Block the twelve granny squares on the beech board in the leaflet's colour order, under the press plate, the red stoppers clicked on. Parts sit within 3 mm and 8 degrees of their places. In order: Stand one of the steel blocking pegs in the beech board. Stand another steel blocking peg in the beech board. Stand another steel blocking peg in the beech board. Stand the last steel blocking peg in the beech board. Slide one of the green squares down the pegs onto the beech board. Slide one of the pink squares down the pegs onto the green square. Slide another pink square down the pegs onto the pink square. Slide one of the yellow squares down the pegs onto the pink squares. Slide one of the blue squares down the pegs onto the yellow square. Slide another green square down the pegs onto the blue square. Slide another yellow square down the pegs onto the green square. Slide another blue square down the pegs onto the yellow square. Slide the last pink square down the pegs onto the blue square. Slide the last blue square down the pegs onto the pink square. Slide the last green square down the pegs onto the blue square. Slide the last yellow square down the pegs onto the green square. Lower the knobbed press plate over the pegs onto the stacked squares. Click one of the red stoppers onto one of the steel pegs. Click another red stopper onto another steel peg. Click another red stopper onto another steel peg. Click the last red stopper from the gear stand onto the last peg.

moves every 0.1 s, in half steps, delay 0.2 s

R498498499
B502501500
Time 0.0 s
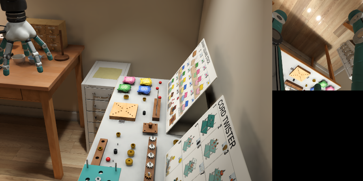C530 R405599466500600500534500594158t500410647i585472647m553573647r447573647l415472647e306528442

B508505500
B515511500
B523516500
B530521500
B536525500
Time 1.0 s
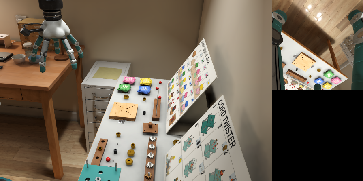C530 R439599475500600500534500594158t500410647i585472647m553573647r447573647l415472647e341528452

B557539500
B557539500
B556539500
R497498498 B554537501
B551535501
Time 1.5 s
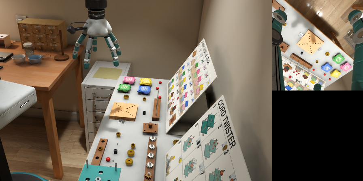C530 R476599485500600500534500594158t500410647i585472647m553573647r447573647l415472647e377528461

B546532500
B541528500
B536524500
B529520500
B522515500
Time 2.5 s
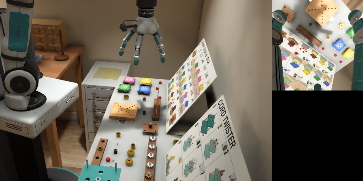C530 R512599494500600500534500594158t500410647i585472647m553573647r447573647l415472647e413528470

hold
Ri501500500l499500500
Ri506498497l494498497
Ri515495492l485495492
Ri518494489l482494489
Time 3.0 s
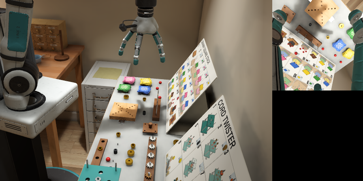C530 R512599494500600500534500594158t500410647i586472647m553573647r447573647l414472647e413528471

hold
Ri515495489l485495489
Ri511496491l489496491
Ri507498494l493498494
Ri502499498l498499498
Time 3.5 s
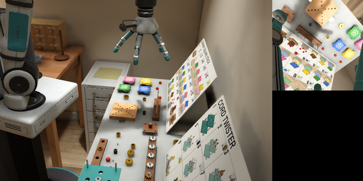C530 R512599494500600500534500594158t500410647i611464631m553573647r447573647l389464631e413528471

R497498498500502500500t500502500m499498500r501498500
R500502496500506500500t500506500m496495500r504495500
R501506494500510500500t500509500m495493500r505493500
R505510492500514500500t500511500m494492500r506492500
R506514490500516500500t500510500i501500499m494492500r506492500l499500499
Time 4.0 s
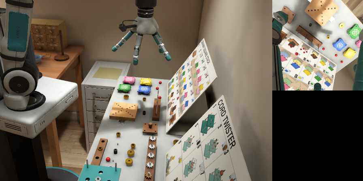C530 R512600494500600500538500593152t500416647i612463630m549568647r451568647l388463630e413528471

R505516489500518500500t500507500m494491500r506491500
R505518489500522500500t500505500m494491500r506491500
R507520488501524498500t500505500m494491500r506491500
R508520486501524498500t500506500m493491500r507491500
R510522485500526500500t500507500m493491500r507491500
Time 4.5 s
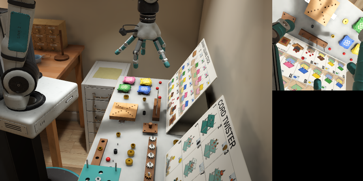C530 R515605491500600500554500584123t500428647i611464631m541555647r459555647l389464631e416528471

R511522486500528500500t500508500m493491500r507491500
R511524486500530500500t500508500m493491500r507491500
R511524483500530500500t500508500m493491500r507491500
R511524483498530499500t500508500m493491500r507491500
R512524484498532499500t500508500m493490500r507490500
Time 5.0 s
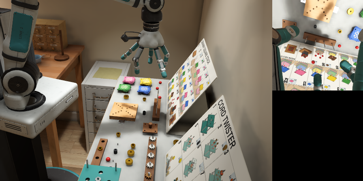C530 R518611488499600500573500569097t500438647i611464631m532543647r468543647l389464631e419529471

R512524484501532498500t500509500m493490500r507490500
R512524484501532498500t500510500m493490500r507490500
R511526483500532500500t500511500m493490500r507490500
R511526483500532500500t500511500m493490500r507490500
R510526485500532500500t500511499m493490499r507490499
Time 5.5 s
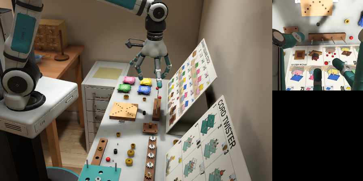C530 R522619483500600500591500541062t500453647i611464631m521529647r479528647l389464631e424530470

R508528486500532500500t500511499m496495499r504495499
R510528487500530500500t500512500m496495500r504495500
R509526489501530498500t500512500m497496500r503496500
R505528492499530497500t500511500m498497500r502497500
R504526493498528499500t500504498m497495498r503495498
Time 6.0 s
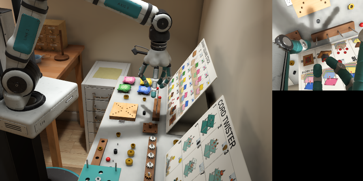C530 R525627480500600500599500512035t500471647i611464631m514519647r486519647l389464631e429532470

R503524495500526500500t500501500m500499500r500499500
R503524495500522500500t500502500
R498522496500516500500t500504499m498497499r502497499
R498520496501512498500t500499500m500501500r500501500
R498518499t500501500
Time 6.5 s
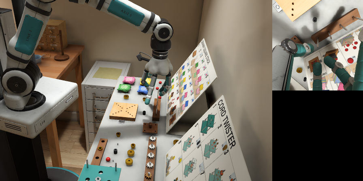C530 R527634479499600500600501491027t500476646i611464631m512516647r488516647l389464631e432533470

R500516500t500504498i501500499m498497498r502497498l499500499
R500514500t500512495i498501501m494492495r506492495l502501501
R498510499t500514493i495502504m492489493r508489493l505502504
Rt500496503i503499497m503504502r498504502l497499497
R498498499t500492505m505507504r495507504
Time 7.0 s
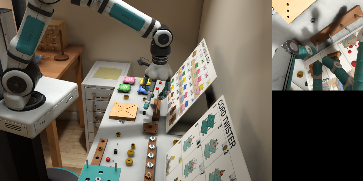C530 R527639479500600500599500487009t500487642i606466635m507510642r493510642l394466635e434534470

Ri510497491l490497491
hold
Ri504499496l496499496
Ri503499497l497499497
R497496498
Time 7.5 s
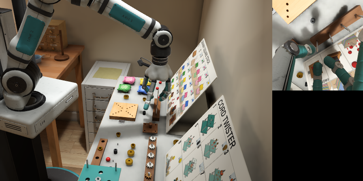C530 R527639479500600500599500487025t500479647i611464631m512516646r488516646l389464631e434534470

Ri502499498l498499498
R497496498i503499497l497499497
hold
Ri502499498l498499498
Rt500501500
R497504498t500504500m498497500r502497500
R497510498t500505500
R497516498t500505500m497497500r503496500
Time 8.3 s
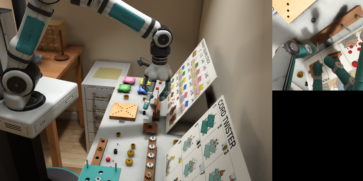C530 R527639479500600500599500487024t500480647i613463629m512516646r488516646l387463629e434534470

R498522496t500501500m499500500r500499500
R498524496t500508496i498501502m495494497r504494497l502501502
R498524499t500501500i499500500m499499500r501499500l501500500
R498522499t500504499m498497499r502498499
R498518499t500508496i498501502m496494496r505494496l502501502
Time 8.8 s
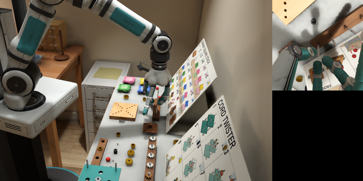C530 R527645478500600500599500487010t500488645i612464630m508511645r492511645l388464630e436535470

R498508499t500499501i502500499m500500501r500500501l498500499
R497502498t500502499i500500501m499498499r501498499l500500501
Rt500493504i500500499m502504503r497504503l500500499
R498498499t500496502i500500499m502502502r498502502l500500499
hold
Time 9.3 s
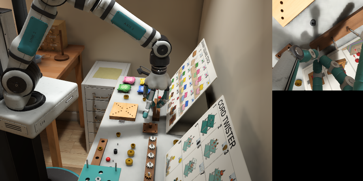C530 R527648478500600500599500487007t500489645i612464630m507510645r493509645l388464630e438536470

hold
R499498502t500501500m499500500r501500500
Rt500505500m497497500r503497500
R497498501i501500500m497496500r504496500l499500500
Rt500505500m497495500r503495500
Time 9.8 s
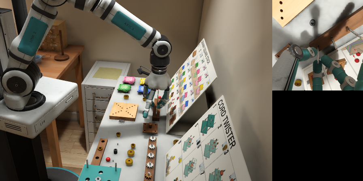C530 R527648478500600500599500487012t500486647i612464629m508512647r491512647l388464629e438536470

Rt500505500m496495500r504495500
Rt500505500m495494502r505494502
Rt500502499i499500501m495495501r505495501l501500501
Rt500509493i496501503m493491491r507491491l504501503
Rt500516488i494502505m488484483r512484483l506502505
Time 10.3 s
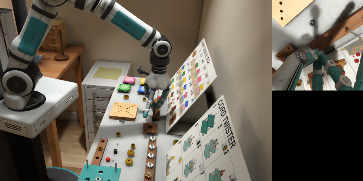C530 R527648479500600500599500487002t500492648i613463629m506507651r494508651l387463629e438536470

Rt500521484i494502505m488484481r512483481l506502505
Rt500520486i494502505m488485484r512485484l506502505
Ri494502505m489486487r512485486l506502505
Rt500518488i494502505l506502505
Ri494502504l506502504
